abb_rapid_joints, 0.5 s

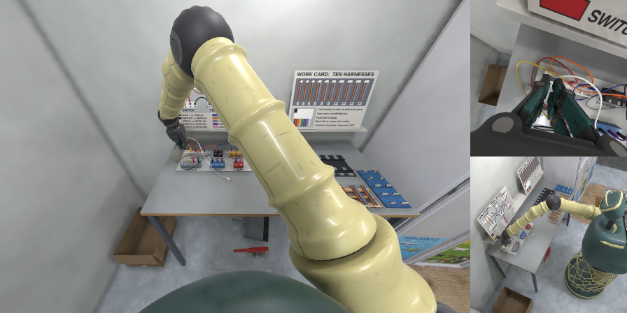R joints 128 -15 13 76 -21 -37 53, 926 31 108, 30 -10 -95, -32 -95 0, 8. Torso joints 580. Base. Head -18 40. Camera 131 -27 639, 73 -24 -64, -31 -95 0
MoveAbsJ [127.7,-14.8,12.8,76.0,-21.4,-37.1,53.3], vmax, fine, tool0;
g_MoveTo 8.0;
Set_torso [580.4];
Set_base [0.0,0.0,0.0];
Set_head [-18.1,40.0];

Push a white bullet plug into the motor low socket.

MoveAbsJ [124.7,-15.3,11.6,75.1,-21.8,-35.2,53.9], vmax, fine, tool0;
g_MoveTo 0.0;
Set_base [0.0,0.1,0.0];
